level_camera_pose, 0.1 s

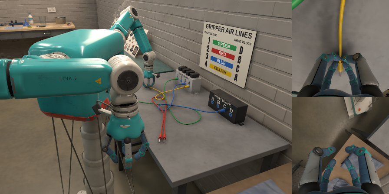R -46 366 416, -1 100 0, 98 1 19, 37, tips 0 -25 124, 25 0 123, 0 25 123, -25 0 123. L 19 603 1405, -2 100 3, -1 3 -100, 10, tips 0 9 120, 8 0 120, 0 -15 122, -14 0 122. Base. Camera 614, 0 44 90, 100 0 0
R489591354499600500598501519037t500500500i500500500m500500500r500500500 L505651601498600503499503400010t500500500i500500500m500500500r500500500 B500500500

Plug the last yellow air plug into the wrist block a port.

L505651601498600503499503400000t500483489i475500481m500532477r532500477
